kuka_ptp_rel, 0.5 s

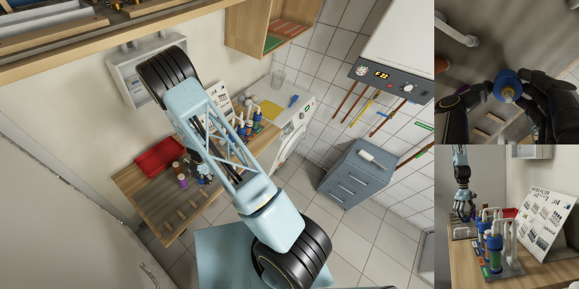R joints -33 55 -15 120 63 13 72, 551 179 73, 0 0 -100, -33 -94 0, 53, tips 0 -37 176, 30 28 177, 0 39 178, -30 28 177. Torso joints 780. Camera 15 190 1045, 61 -12 -78, -19 -98 0

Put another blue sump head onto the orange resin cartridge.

PTP_REL {A1 -2.46, A2 -4.09, A3 -8.08, A4 -0.03, A5 -6.11, A6 7.52, A7 3.39}
GRIP(38.2)
